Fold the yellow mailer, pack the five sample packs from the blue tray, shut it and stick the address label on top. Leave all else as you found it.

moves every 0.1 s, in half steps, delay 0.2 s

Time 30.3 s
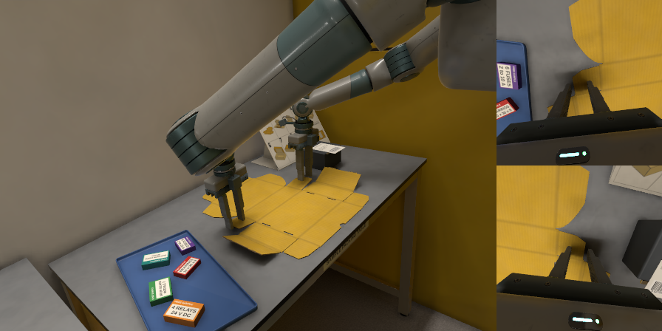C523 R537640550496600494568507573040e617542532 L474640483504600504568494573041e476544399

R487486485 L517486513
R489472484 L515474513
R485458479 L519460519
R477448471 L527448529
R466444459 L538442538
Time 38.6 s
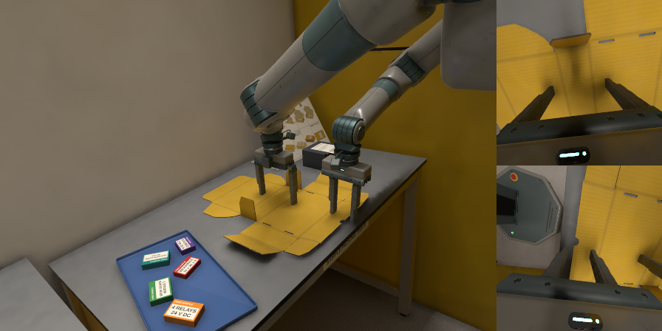C523 R555641480495600505426493567054e619546530 L509642523500600500573500432128e507540445

R487488513
R483476515
R479462519
R469452527e485464519
R460444536
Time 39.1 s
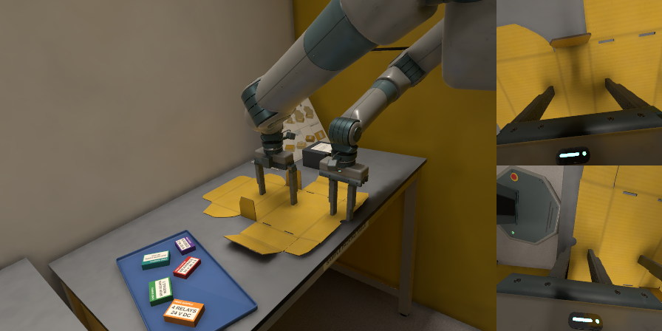C523 R554640481496600504426494567042e619546529 L509642523500600500573500432128e507540445

R446444548506500508500
R436450557511500512506
R431462563519500523500
R440476555525500529500
R446486548527500533515
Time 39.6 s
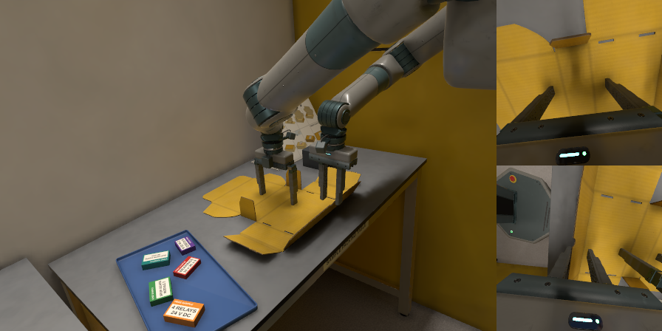C523 R546629488494600506426492567040e615538533 L509642523500600500573500432128e508540446

R450498546529500533500
R454512544529500533491
R456526540532500535500
R460540536532500535500e511546474
R467550529529500533500e511550468
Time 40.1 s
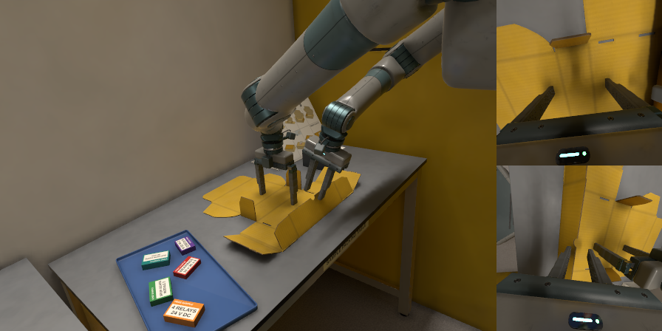C523 R536628498473593525431463563040e616539533 L509642523500600500573500432128e507540445

R477546519521500525500
R483542515515500515500
R485540515
R489532513502500502500
R500508502492500492500
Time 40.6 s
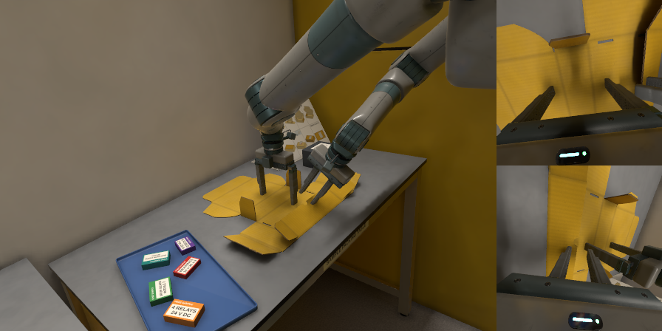C523 R532632501457582539440442555039e618546528 L509642522500600500573500432126e508540446

R514480489481500483500
R527454477475500473500
R537436466473500469500
R539432466471500467500
R541440470471500467500e487442531
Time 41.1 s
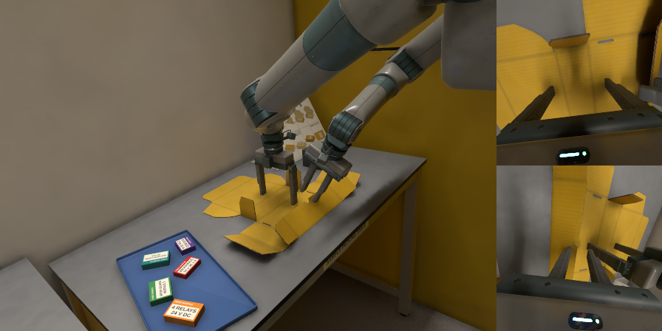C523 R534629499467589530434455560040e617543531 L509643522500600500573500432126e507540445

R557454479475500473500e509452532
R578468489483500483500
R600486502
R615500515500500498500
R623510521502500502500
